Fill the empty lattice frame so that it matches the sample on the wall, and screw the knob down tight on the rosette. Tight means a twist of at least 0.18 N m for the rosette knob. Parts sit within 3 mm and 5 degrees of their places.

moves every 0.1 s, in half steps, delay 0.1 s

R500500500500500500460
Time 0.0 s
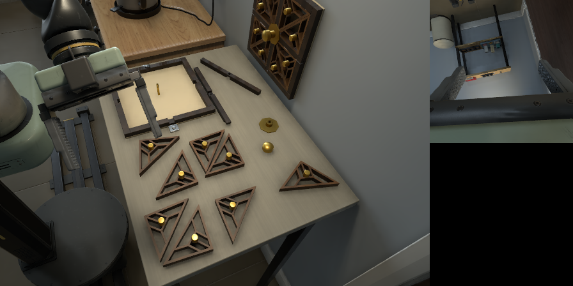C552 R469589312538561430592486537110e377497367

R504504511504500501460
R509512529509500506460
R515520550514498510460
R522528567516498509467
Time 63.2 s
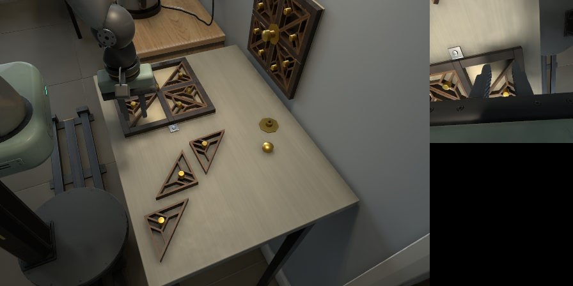C552 R458637372500600500404500473030e409502377

R534498398500502500500e532508462
R532500399500504500500
R532500399
R533502400498502500500
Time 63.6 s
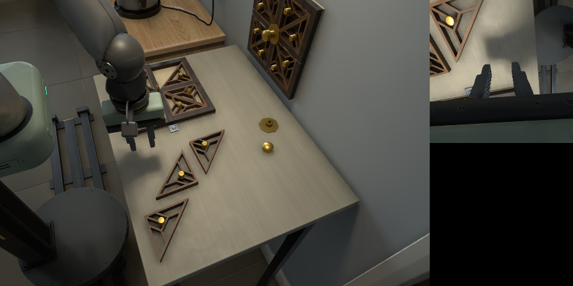C552 R466636349500600501403500475030e416504369

R532504399498502500500
R534506398500502500500
R533508400500504498500
R530512407
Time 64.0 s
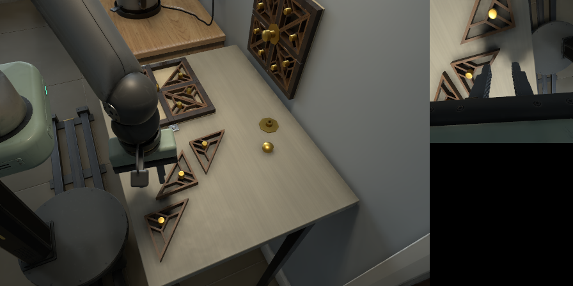C552 R473637326500600500403500477030e425508361

R525518426
R519522448500502500500
R509524474
R502524491
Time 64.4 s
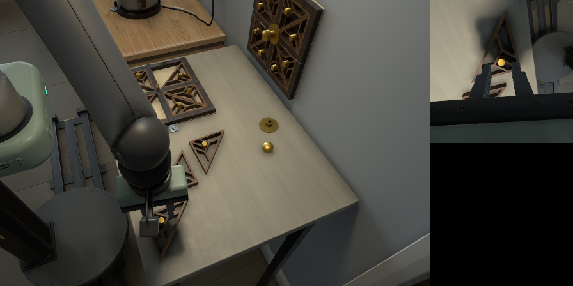C552 R478642312500600501402500479030e433514352

R500524500
R500522500
R500512500
R500504500
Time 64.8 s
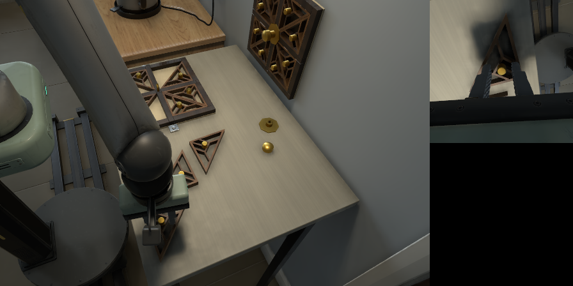C552 R478646312500600500402500479030e436517350

hold
hold
R500500500500500500470
hold
hold
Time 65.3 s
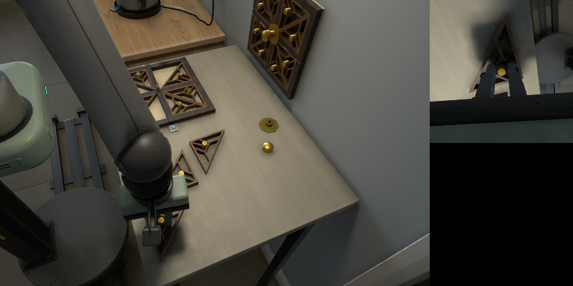C552 R478647311500600500402500479018e436518350

hold
R500496500
R500480500
R499462504500498500500
R491460528500488500500
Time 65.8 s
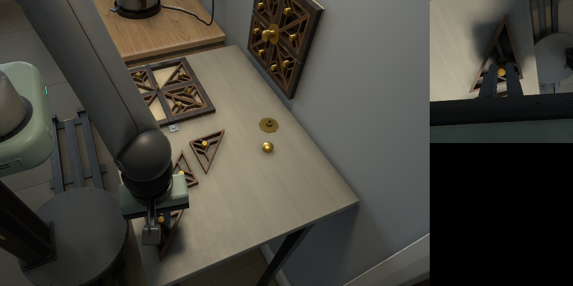C552 R478645311500600500402500479012e435517351

R481468552500476500500
R475476574502468500500
R470482583502464500500
R471488587502462500500
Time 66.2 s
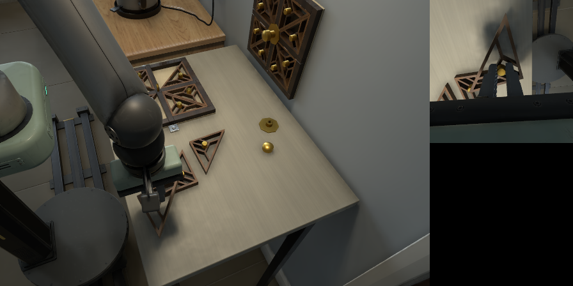C552 R475638322501600501407501463012e427510356

R471490589502462500500
R470492589502462500500
R470492589502462500500
R469494587502462500500
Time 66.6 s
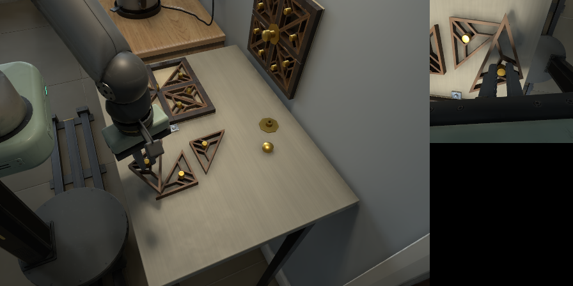C552 R468635342501600502422502438012e417504362

R469494587502462500500
R470494589502464498500
R471496589502464498500
R471496589502462500500
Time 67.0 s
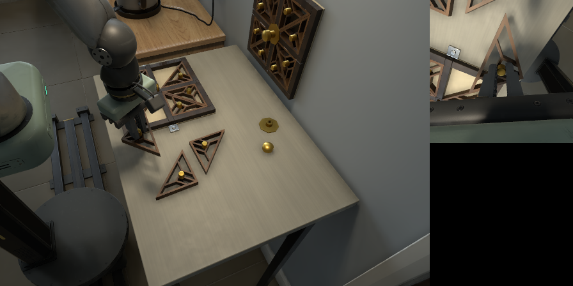C552 R462634359501600503440503420012e408501367

R471496589502462500500
R470498589502462498500
R470500589502462498500
R469500587502464498500
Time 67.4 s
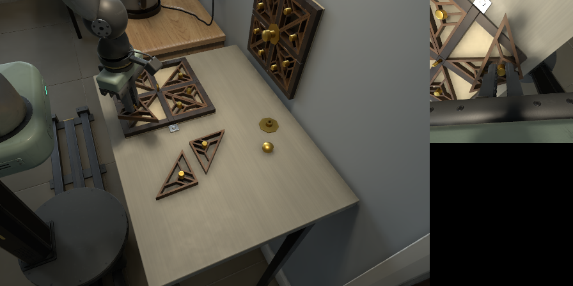C552 R454633381502600504470504405012e403500371

R471500587504464497500
R472500582504462497500
R475502574502462498500
R482506556502468498500
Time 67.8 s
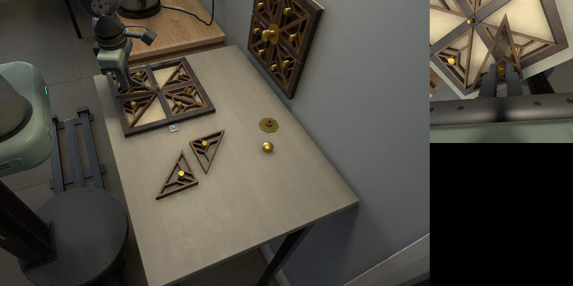C552 R448633400503600506498506400012e401499375

R489508539502478500500
R495504519500488500500
hold
hold
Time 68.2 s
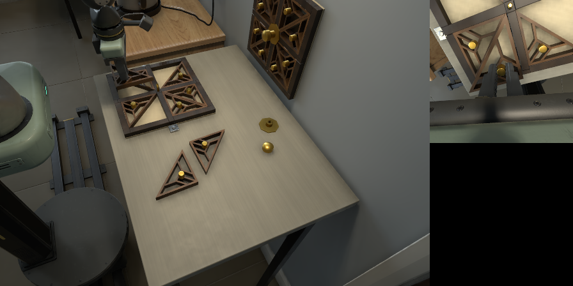C552 R445634409502600506516506402012e402500378

R500500498
hold
hold
R500516500
R500532498
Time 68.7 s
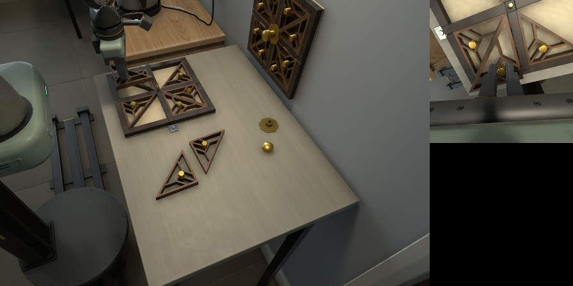C552 R445634409502600506516506402012e402500378

R500532498
R500524500
R500516500
R500510498
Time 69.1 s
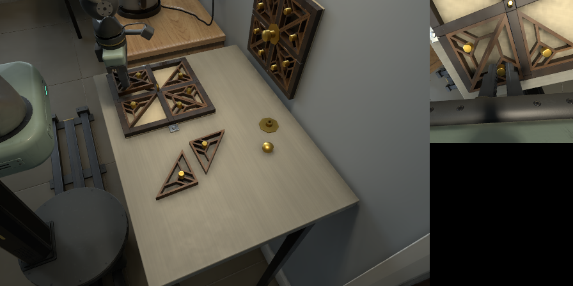C552 R445641409502600506516506402012e408502381

R497504496
R497502494
R497506496496500503500
R498510498492500503500
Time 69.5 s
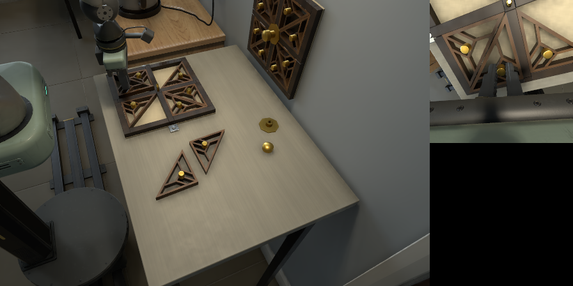C552 R445642408503600507516506402012e409503382

R498514500491500504500
R498514500491500504500
R498512500
R498508500
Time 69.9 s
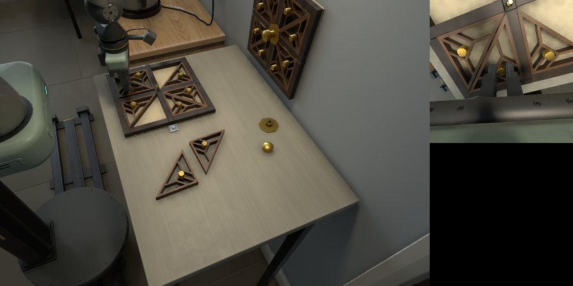C552 R445645409501600501516501401012e412504386

hold
hold
R498502498500500502518
hold
